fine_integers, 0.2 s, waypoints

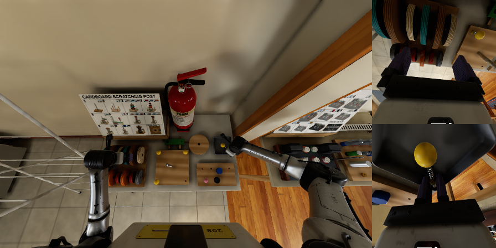R 353 -303 12, -4 -5 -100, 74 -68 1, 14. L 288 346 189, 14 1 -99, 1 -100 0, 94. Base. Head 0 69. Camera 216 -1 873, 36 0 -93, 0 -100 0
35295,-30317,1169,28453,12487,-926,1441,28783,34560,18929,-31295,-220,-2200,9400,0,0,0,14,12014

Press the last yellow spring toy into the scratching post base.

35731,-29490,172,28787,12631,202,11,28727,34704,18920,-31282,-217,-2188,9400,1,0,4,16,12014
